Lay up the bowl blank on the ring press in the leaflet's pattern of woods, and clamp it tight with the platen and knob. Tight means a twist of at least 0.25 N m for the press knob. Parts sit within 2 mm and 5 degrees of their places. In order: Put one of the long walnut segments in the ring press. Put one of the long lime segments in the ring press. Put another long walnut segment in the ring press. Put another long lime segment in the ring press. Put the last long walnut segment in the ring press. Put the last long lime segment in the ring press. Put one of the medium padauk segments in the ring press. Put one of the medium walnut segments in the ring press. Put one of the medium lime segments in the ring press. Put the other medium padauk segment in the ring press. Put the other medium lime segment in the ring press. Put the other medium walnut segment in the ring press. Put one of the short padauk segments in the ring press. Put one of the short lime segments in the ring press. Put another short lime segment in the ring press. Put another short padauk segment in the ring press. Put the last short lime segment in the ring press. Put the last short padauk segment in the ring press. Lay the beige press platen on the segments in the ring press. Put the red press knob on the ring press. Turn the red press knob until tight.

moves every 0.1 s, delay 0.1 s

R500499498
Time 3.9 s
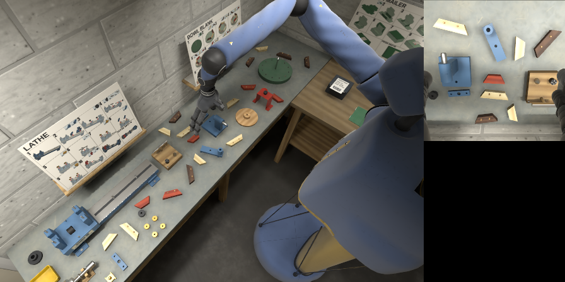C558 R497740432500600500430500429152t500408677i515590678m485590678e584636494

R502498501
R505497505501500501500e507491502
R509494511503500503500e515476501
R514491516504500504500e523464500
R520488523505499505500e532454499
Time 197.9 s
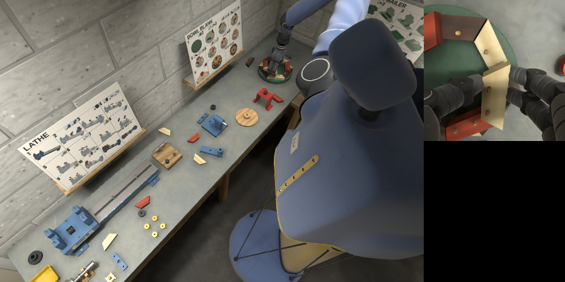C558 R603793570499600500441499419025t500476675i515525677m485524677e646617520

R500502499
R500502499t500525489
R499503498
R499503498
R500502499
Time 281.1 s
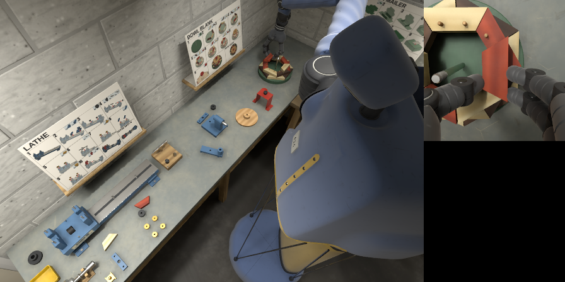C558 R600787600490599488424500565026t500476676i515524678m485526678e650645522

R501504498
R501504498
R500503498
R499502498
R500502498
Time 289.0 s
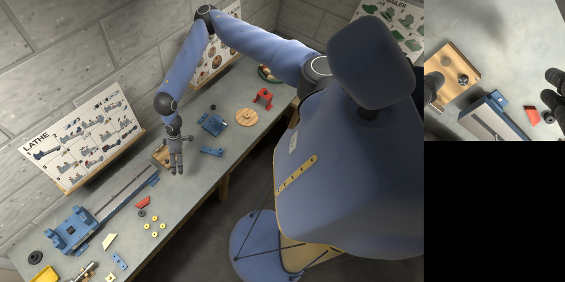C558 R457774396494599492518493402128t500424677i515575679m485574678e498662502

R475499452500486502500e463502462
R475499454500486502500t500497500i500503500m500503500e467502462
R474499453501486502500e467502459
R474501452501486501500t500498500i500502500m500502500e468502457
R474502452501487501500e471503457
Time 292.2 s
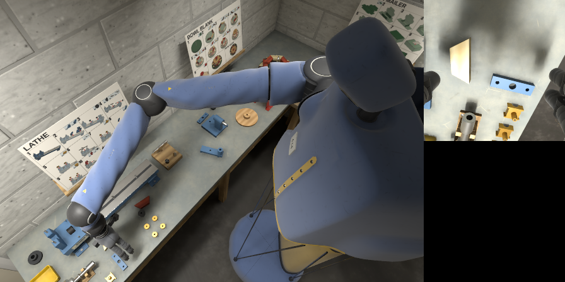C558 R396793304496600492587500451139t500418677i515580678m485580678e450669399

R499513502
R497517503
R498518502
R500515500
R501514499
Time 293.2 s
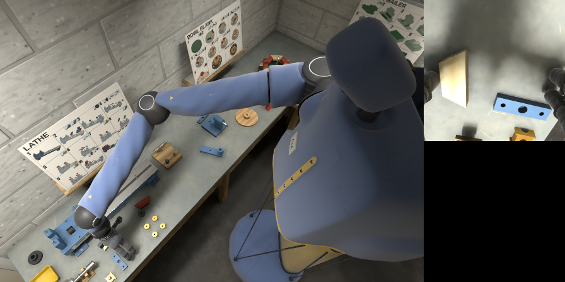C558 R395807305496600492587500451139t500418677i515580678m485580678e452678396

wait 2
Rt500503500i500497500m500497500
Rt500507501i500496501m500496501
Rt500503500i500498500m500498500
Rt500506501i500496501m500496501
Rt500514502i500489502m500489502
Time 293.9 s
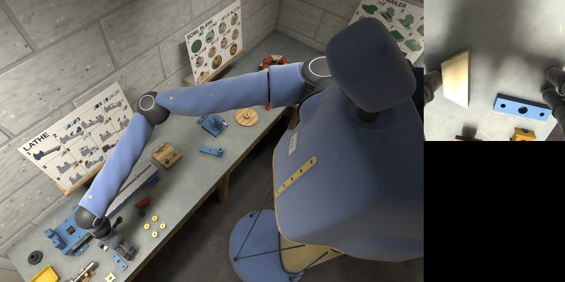C558 R395807305496600492587500451131t500423677i515577679m485577679e452678396

Rt500501500i500499500m500499500
Rt500505500i500495500m500495500
R501499500t500497498i500501498m500501498
R501499501500501500500t500503498i500496498m500496498
R501499501500502500500t500501499i500499499m500499499
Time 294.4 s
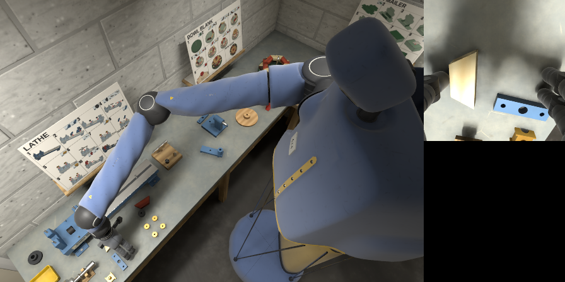C558 R395807306496600492587500451117t500430677i515570679m485570679e452678397

R502499500500502500500t500506500i500494500m500494500
R502499500500502500500t500509500i500488500m500488500
R502499500501503500500t500509500
R502499500501503500500t500507500i500489500m500489500
R502499500500503500500t500505500i500488500m500488500
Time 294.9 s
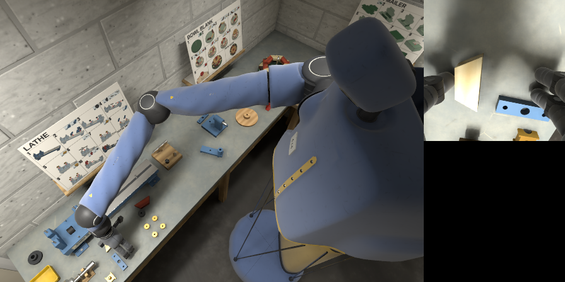C558 R395807306495600492585500448097t500439677i515559678m485559678e452678397

R501499501500503500500t500505500i500489500m500489500e499500499
R501499500500503500500t500506500i500495500m500495500
R501498499500502500500t500508500i500497500m500497500
Rt500501500i500496500m500496500
Rt500511499i500488499m500488499
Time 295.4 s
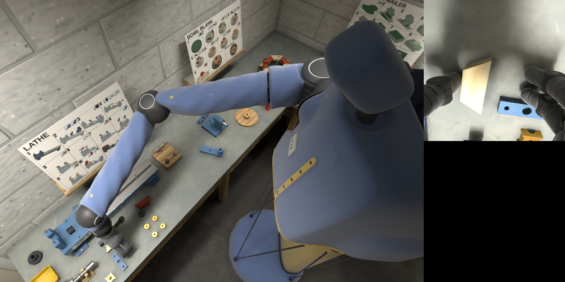C558 R395807307495600492582500443075t500449677i515547678m485547678e451678398

Rt500503500i500499500m500499500
Rt500509499i500497499m500497499
Rt500499500i500505500m500506500
Rt500500501i500503500m500503500
R500499501500502500500t500499501
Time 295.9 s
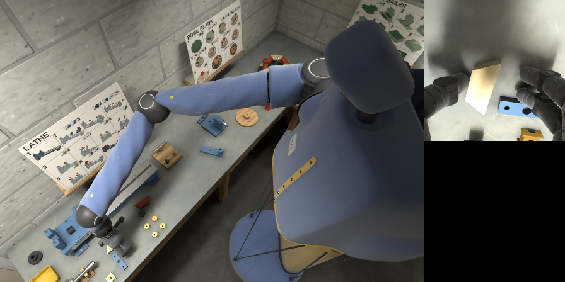C558 R395807307495600493582500443065t500455676i515543678m485543678e451678398

R500499502500503500500t500501500i500500501m500500501
R500499503500504500500t500505499i500496500m500496500
R499499503500505500500t500504500i500497500m500497500
R499499502501505501500t500506499i500496499m500496499
R500499502501504501500t500512498i500491499m500491499
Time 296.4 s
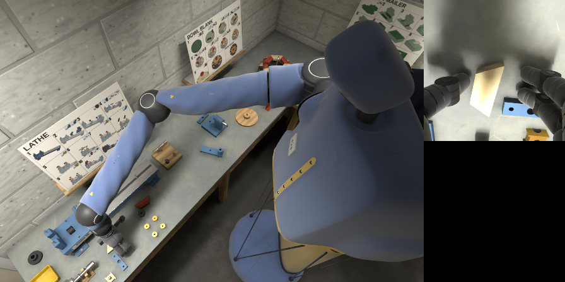C558 R395807308495600493578500437060t500459677i515541678m485542678e452679399

R500499502500504500500t500503500i500498500m500498500
R500499502500505500500t500507499i500494499m500494499
R500499501500505500500t500496501i500500501m500500501
R500499501500505500500t500499501i500498501m500498501
R500499501500505500500t500501500i500499500m500499500
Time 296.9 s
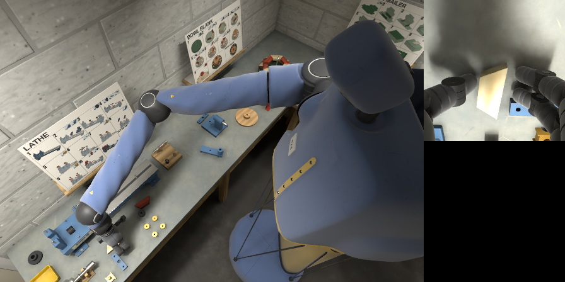C558 R394807310494600494572500431048t500465676i515536678m485536678e452680400

R501499501500504500500t500501500i500497500m500497500
R501500501500504500500t500505499i500496499m500496499
R501500500500503500500t500500501i500499500m500499500
R501499500500502500500t500504500i500497500m500497500
Rt500498501i500501501m500500501
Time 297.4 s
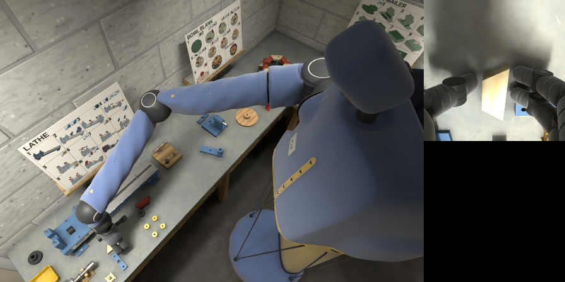C558 R394808311494600494567500426042t500467676i515532677m485533677e452681401

hold
Rt500504500i500497500m500497500
Rt500510500i500489500m500489500
Rt500504499i500497499m500497499
Rt500513496i500490497m500489497
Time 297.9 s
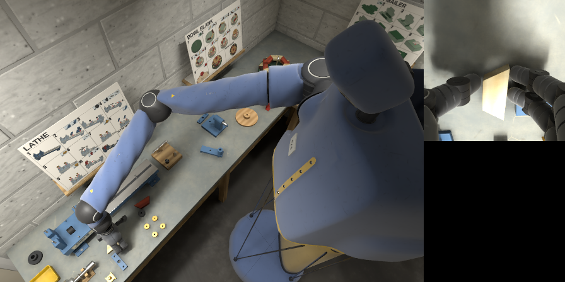C558 R394808311494600494567500426030t500473677i515526678m485526678e452681401

Rt500523491i500483494m500482494
Rt500529487i500477492m500476492
Rt500527488
Rt500527488
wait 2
R502494499
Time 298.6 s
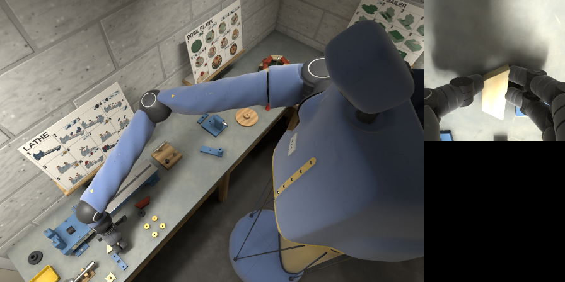C558 R394808311494600494567500426025t500476675i515524677m485524677e452681401

R502488499
R503480501
R506474503
R509469507500501500500
R513468513501503500500
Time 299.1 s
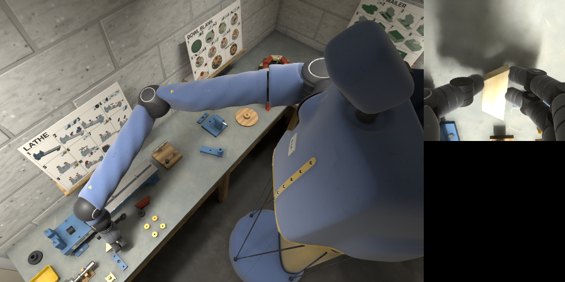C558 R395798312493600494567500425025t500476675i515524677m485524677e451675407

R520469520501505499500e500483527
R526470526500507499500e503484536
R532475533500509499500
R534482536501509498500e506484540
R534487538501509498500e506478538
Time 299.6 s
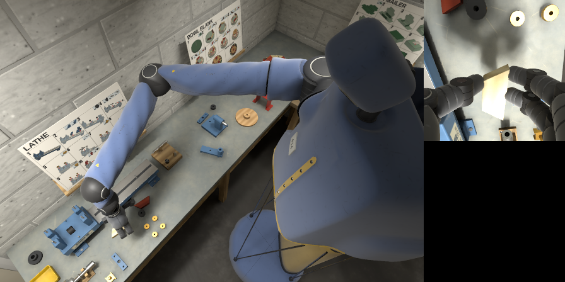C558 R409783326492600495557500418025t500476675i515524677m485524677e453666428

R533489539500509498500e510484541
R533491542500508498500
R533493543501508498500
R533494543501508498500e515488540
R531495542501508499500e515478538
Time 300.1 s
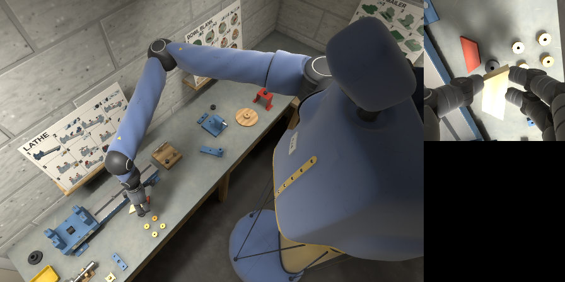C558 R424779347493600496544500410025t500476675i515524677m485524677e459661448

R531495542501508499500e518484540
R531494542500508498500e522494541
R530495544500508498500e526498544
R529494544500508499500e528497542
R531496544501508499500e530498543
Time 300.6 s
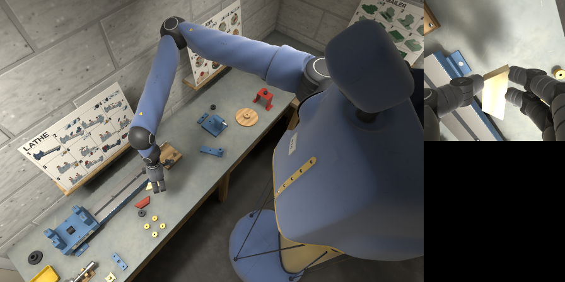C558 R441776371493600497530499405025t500476675i515524677m485524677e470653471

R530496543501508499500e532498542
R530497543501508499500e534499541
R530496543501508499500e537498542
R531497543501508499500e540499542
R530495544501508499500e543497541
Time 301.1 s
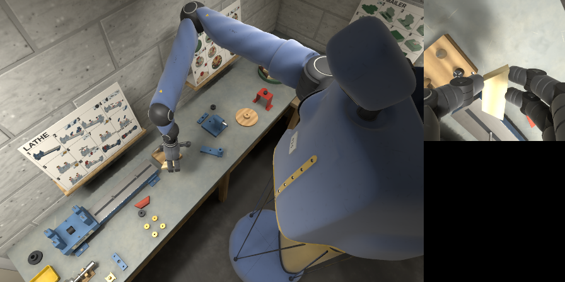C558 R457775395494600499515500401025t500476675i515524677m485524677e488652494

R529496544501508499500e546498540
R528495544500508499500e550496538
R527497544500508500500
R528498546501508500500
R527497545501508499500
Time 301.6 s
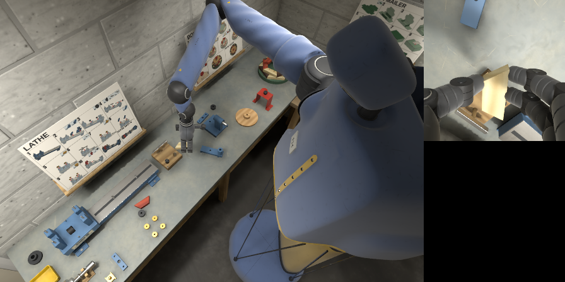C558 R474773423494600500498499400025t500476675i515524677m485524677e520651518

R525497545501508499500
R525497545501509500500e561498526
R527497545501509500500e563497523
R527497544501508500500e565499521
R527497544501508500500e565500516
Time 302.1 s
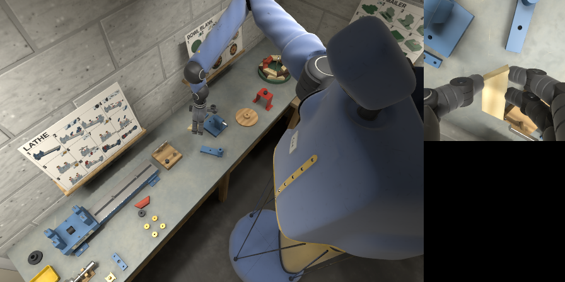C558 R487772447494600501484500401025t500476675i515524677m485524677e546650530

R528498545501509499500i500478492m500477491e568503514
R529498544501509499500e569503510
R532499543501509500500e569502506
R535499546501510500500e574501503
R538499544501510500500
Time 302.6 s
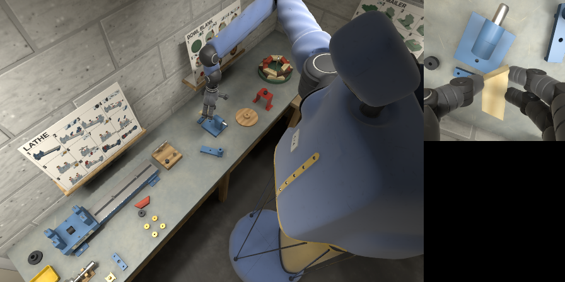C558 R502772471495600502468501405025t500476675i515524677m485524677e581651536

R536497538501509501500
R537498538501509500500
R537498538501509500500
R537498537501510500500
R538499538500510500500
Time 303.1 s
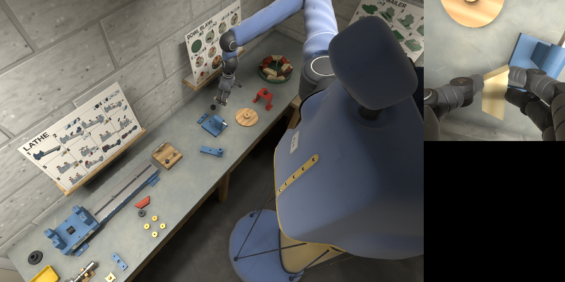C558 R524772496495600504450501413025t500476675i515524677m485524677e621645532

R538499538500509501500
R538499538501509501500
R537499537501510500500
R536499537501510500500
R535499538501509501500
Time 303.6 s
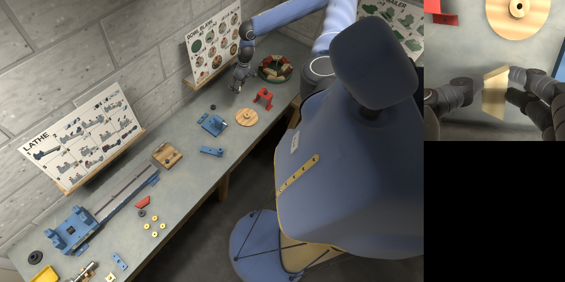C558 R542772515496600505437501423025t500476675i515524677m485524677e642639526

R536499538501509501500e553537475
R537499538501509500500e554556472
R541501544501511500500e549546473
R548504549500513500500e543529474
R546504545500512501500e530513480
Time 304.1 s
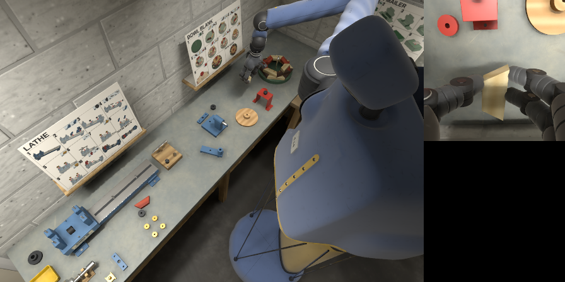C558 R562772538495600507423501436025t500476675i515524677m485524677e668649512

R538502540501510500500e518503487
R533502538501509500500e512502491
R533503538501509500500e509499493
R534505538501509500500e508502494
R534503537501508500500e505501495
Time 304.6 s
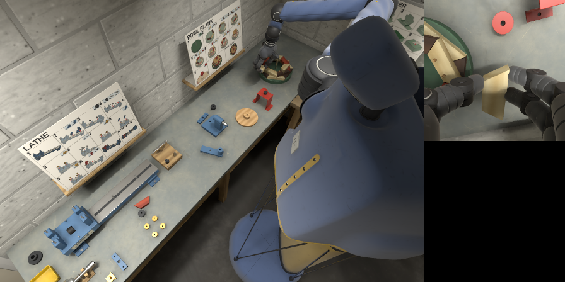C558 R583775561495600507413500451025t500476675i515524677m485524677e676650506

R531503533501507500500t500526489e502503498
R525505527502505500500e500502500
R519510519502503500500e498507502
R511513510501502500500
R504515504
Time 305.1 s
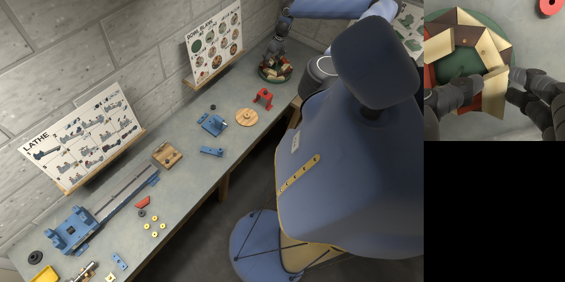C558 R597779576496600508409499460025t500476675i515524677m485524677e678651504

R501515500
R500511499
R499505499
hold
hold
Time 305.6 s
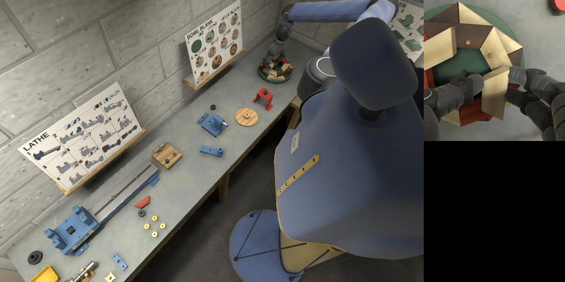C558 R599786577496600509408499461025t500476675i515524677m485524677e677653505

hold
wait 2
R497499499
R496498499
hold
hold
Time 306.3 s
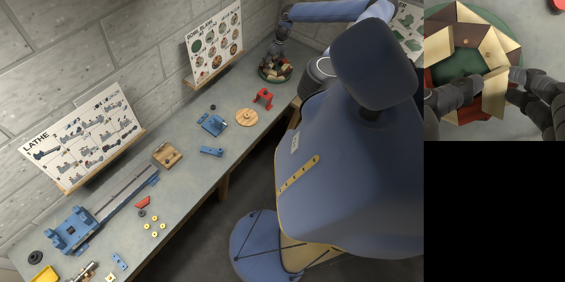C558 R598786577496600509408500461025t500476675i515524677m485524677e677653505

R499501499
R499503499
R499503499501500500500
R499503499
R500503499
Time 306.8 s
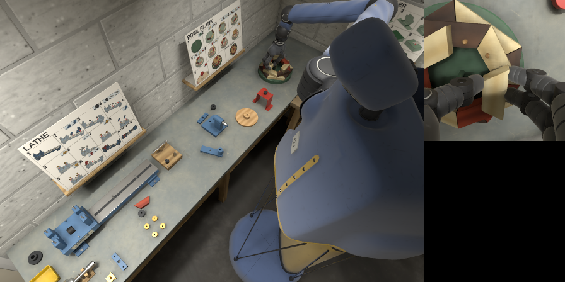C558 R598787577496599510408500461025t500476675i515524677m485524677e676653505

R500503500
R500503499
R499503499
R499503499
R499502499
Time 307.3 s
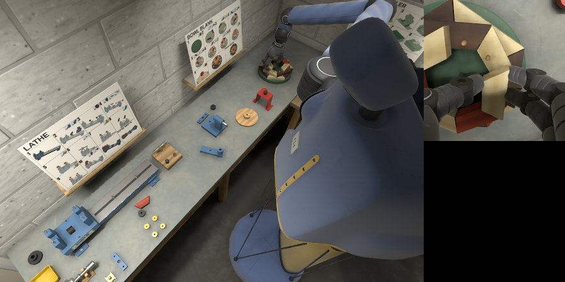C558 R598790577496599510408500461025t500476675i515524677m485524677e676654506

R499502499
R499502499
R500502499
R500502499
hold
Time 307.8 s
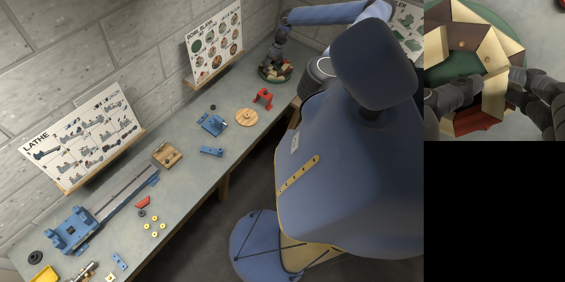C558 R598792577495599510408500461025t500476675i515524677m485524677e675655506

hold
Rt500520493i500483495m500482494
R500501499500500499500t500507498i500494499m500494498
Rt500499500i500501500m500501500
Rt500498500i500502500m500502500
Rt500498500i500503500m500503500
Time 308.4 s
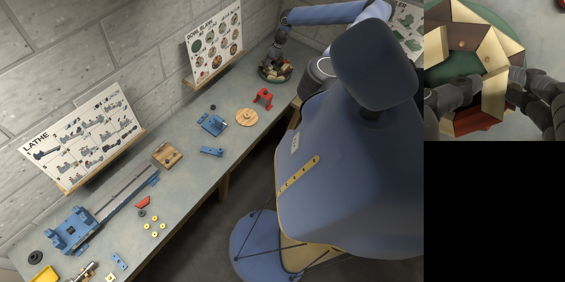C558 R598792577496599509408500461029t500474676i515525677m485525677e675655507

Rt500497500i500504501m500504500
Ri500505501m500503500
Ri500505501
Ri500506501
hold
R499499498i500505502
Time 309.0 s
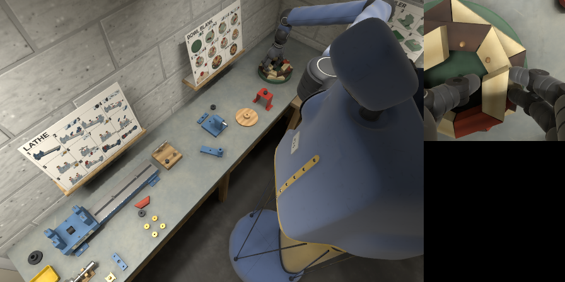C558 R598792577496599509408500460035t500470676i515528676m485529677e675655507

R500495498i500505502
R500490498e500502500
Rt500499500i500499500m500501500e498502501
R499496499t500498500
Rt500498500i500499500
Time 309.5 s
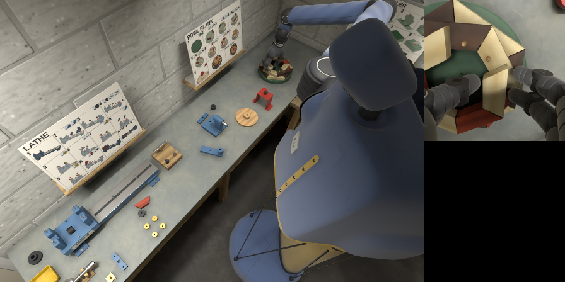C558 R598790577496599510408500461038t500470676i515532678m485529677e676655506

Rt500498500m500501500
R499496499
R499487498
R499477497
R497472494500499500500
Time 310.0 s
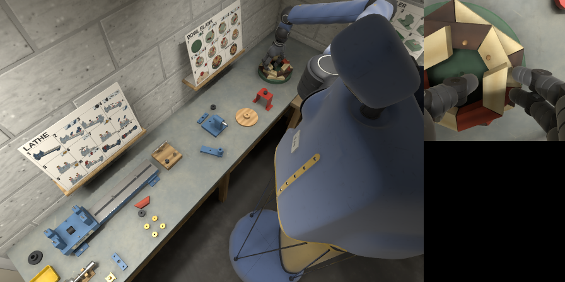C558 R598786577496599510408500461041t500468676i515531678m485531677e677652505

R493473491500496500500e501493500
R487479485500491499500e497495502
R480486480500487499500e494496505
R476490476500484499500e491493508
R474495473500482498500t500499500m500501500e489496509
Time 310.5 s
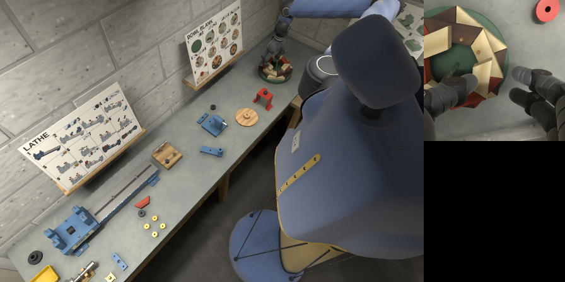C558 R592775570495599509415501447041t500468676i515531678m485531678e678647505

R472494472500481498500e489496509
R472494472500481499500i500501500e487497510
R472496471500482499500e487497510
R472497470500482499500t500498500i500502500m500502500e485497511
R472497469500481499500e485499511
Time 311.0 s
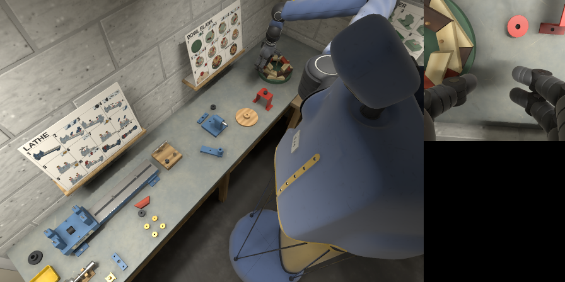C558 R579773556495599509436504423042t500467676i515532678m485532678e674644508

R473496470500481499500i500502500e485500511
R472497470499482499500e483499512
R472499469499482499500t500499500m500501500e479500514
R473499469500481499500e480502513
R473497471500482499500t500499500i500501500m500502500e479500513
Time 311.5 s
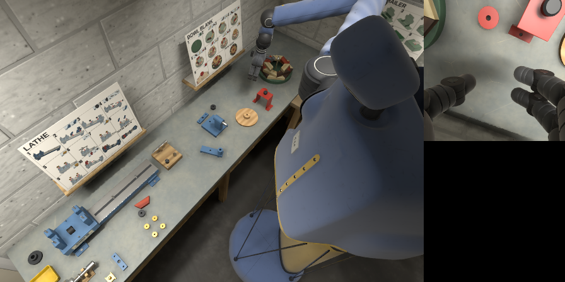C558 R562773538495600507471505404047t500465676i515534678m485534678e663643515

R474498470500482499500e479501513
R474498470500481499500t500499500i500501500e477503513
R473498470500481500500e474500514
R474500469500482499500t500499500i500501500m500501500e475504513
R473497470501482499500e473502513
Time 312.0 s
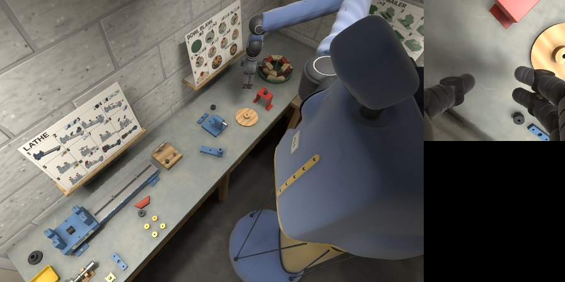C558 R548772523494600506506506400049t500463676i515535678m485535678e650644522

R473498469501481499500t500499500i500502500e470503514
R473498470500481499500i500501500e469504513
R472498470500482500500t500499500i500501500m500501500e468502513
R474500469500482500500e468505512
R473498469500481500500t500499500i500501500m500501500e465504512
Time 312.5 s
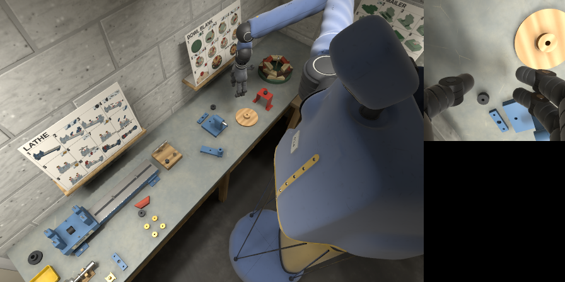C558 R533772506493600505540507409051t500462676i515536678m485536678e632646529

R474498469501481499500
R474498470501482500500t500499500i500501500m500501500
R474498470500482500500
R475498470500482499500t500499500i500501500m500501500
R475498468501481500500
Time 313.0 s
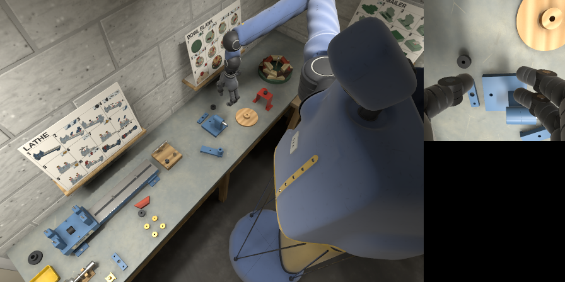C558 R518772490493600504570508429053t500461676i515537678m485537678e610648535

R476498469501481500500t500498500i500502500m500501500
R477498469501482500500i500501500
R476498468501482500500i500501500m500502500e458503502
R477498467501481500500e457502500
R477499467501481500500t500499500i500501500e458502500
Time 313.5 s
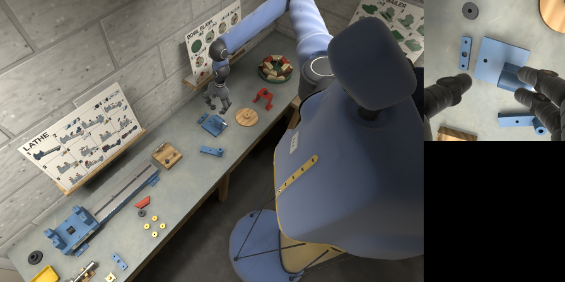C558 R504771473492600503590509458056t500460676i515538678m485539678e585651536

R477499467500481500500e457504496
R478499467501482500500t500499500i500502500m500501500
R480499467501482500500
R481499465501481500500t500498500i500502500m500502500
R481500464501482500500
